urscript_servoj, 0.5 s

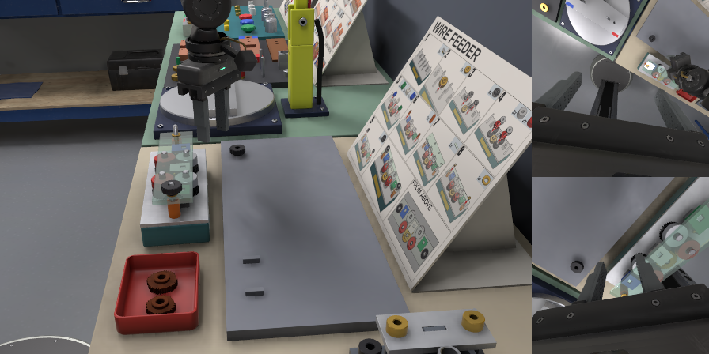R joints 90 34 -112 114 -71 -8 41, 451 -237 117, 0 -1 -100, -79 -61 1, 44. L joints 142 -4 -119 96 -51 48 -167, 457 -10 447, 0 0 -100, 0 -100 0, 110. Torso joints 861. Camera 196 -1110 504, 33 82 -47, 93 -38 -2
servoj([1.5714, 0.5901, -1.9468, 1.9839, -1.2317, -0.1450, 0.7155]) # right
rq_move(152) # right
servoj([2.4735, -0.0674, -2.0780, 1.6674, -0.8878, 0.8423, -2.9134]) # left
rq_move(0) # left
set_torso([0.861])

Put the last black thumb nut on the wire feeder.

servoj([1.5787, 0.4312, -1.9629, 1.8070, -1.1947, -0.0894, 0.3563]) # right
servoj([2.4822, -0.0663, -2.0785, 1.6603, -0.8904, 0.8557, -2.9200]) # left
set_torso([0.856])
